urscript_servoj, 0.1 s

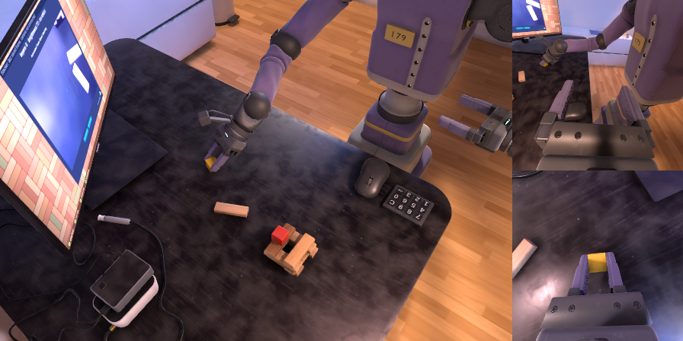R joints 31 34 -32 85 3 -59 -124, 490 -265 761, 68 -28 -67, -38 -93 0, 24. L joints 19 93 -38 116 -5 70 -116, 241 159 967, -12 -99 -7, -99 12 -1, 68. Torso joints 297. Camera 861 208 1459, -46 -42 -78, -62 78 -5
servoj([0.5461, 0.6014, -0.5613, 1.4860, 0.0582, -1.0310, -2.1677]) # right
rq_move(164) # right
servoj([0.3252, 1.6232, -0.6670, 2.0286, -0.0795, 1.2234, -2.0174]) # left
rq_move(0) # left
set_torso([0.297])

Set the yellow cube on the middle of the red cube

servoj([0.5544, 0.6055, -0.5606, 1.5179, 0.0671, -1.0667, -2.1719]) # right
rq_move(255) # right
